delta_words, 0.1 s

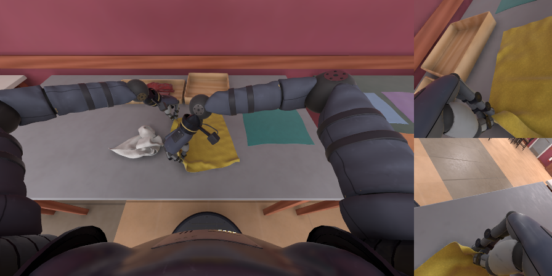R -101 473 243, -2 100 -1, -85 -2 -52, 0, tips 15 38 125, 25 49 125, 7 52 126, -10 42 56, -22 41 51. L -158 483 474, 0 100 0, -64 0 -77, 0, tips 16 -36 125, 24 -48 125, 6 -48 124, -11 -43 56, -22 -42 51. Base. Head 0 54. Camera 523, 0 81 58, 100 0 0

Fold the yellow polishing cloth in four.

R up 5 tipaway 0t501515495i498494498m499493497r500501499l501499500 L right 0t500487496i498505498m500504498r500500500l500500500 B500500500
